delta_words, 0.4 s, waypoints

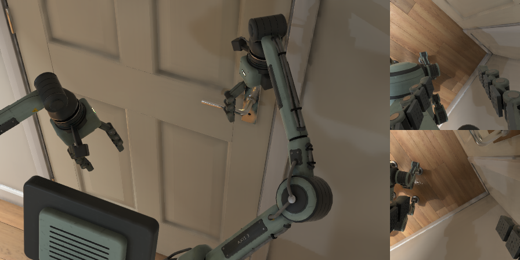R 153 1048 949, -1 100 1, 92 0 39, 116. L -188 1080 846, 28 95 15, 83 -32 46, 67. Camera 2200, 1 76 65, 100 -1 0

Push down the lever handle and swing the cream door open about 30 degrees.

R right 65 down 5 near 55 tipaway 0 L right 70 down 30 away 80 tipaway 8 ccw 5 tipright 18 close 3
